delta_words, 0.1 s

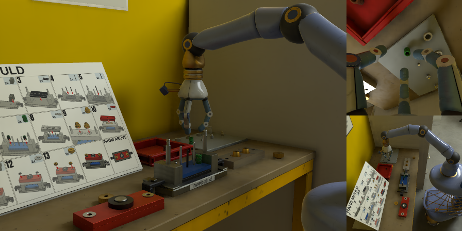R 60 231 1184, -1 100 0, 32 0 95, 48, tips 0 -43 146, 23 13 146, -23 13 146. Base. Camera 295, 0 16 99, 100 -1 0

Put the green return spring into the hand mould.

R left 4 down 12 near 1 tipaway 0 open 1t500500500i500499500m499501500 B500500500
